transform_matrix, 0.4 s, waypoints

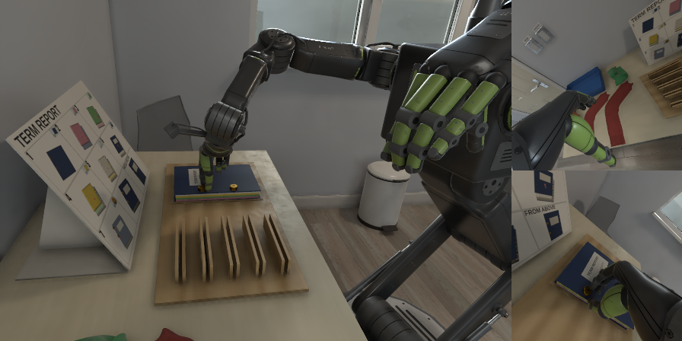R 540 -218 55, 3 -2 -100, -17 -98 1, 14, tips 15 32 124, 24 62 125, 6 62 125, -10 40 66, -21 40 59. L 442 299 342, 0 0 -100, -100 0 0, 96, tips 15 12 123, 21 -106 124, 4 -106 125, -13 -107 122, -28 -104 102. Base. Camera 760 540 466, -38 -82 -43, -92 39 6
right matrix: 0.984 -0.175 0.029 0.540 -0.174 -0.985 -0.017 -0.218 0.032 0.012 -0.999 0.055; gripper: 0.014; thumb: 0.015 0.032 0.124; index: 0.024 0.062 0.125; middle: 0.006 0.062 0.125; ring: -0.010 0.040 0.066; little: -0.021 0.040 0.059
left matrix: 0.000 -1.000 -0.001 0.442 -1.000 0.000 -0.002 0.299 0.002 0.001 -1.000 0.342; gripper: 0.096; thumb: 0.015 0.012 0.123; index: 0.021 -0.106 0.124; middle: 0.004 -0.106 0.125; ring: -0.013 -0.107 0.122; little: -0.028 -0.104 0.102
base: 0.000 0.000 0.000

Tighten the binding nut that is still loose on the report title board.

right matrix: 0.988 -0.156 0.011 0.544 -0.156 -0.988 -0.002 -0.220 0.011 0.000 -1.000 0.061; gripper: 0.006; thumb: 0.016 0.039 0.123; index: 0.023 0.058 0.124; middle: 0.006 0.058 0.124; ring: -0.010 0.040 0.065; little: -0.022 0.040 0.059
left matrix: 0.000 -1.000 -0.001 0.443 -1.000 0.000 -0.002 0.298 0.002 0.001 -1.000 0.341
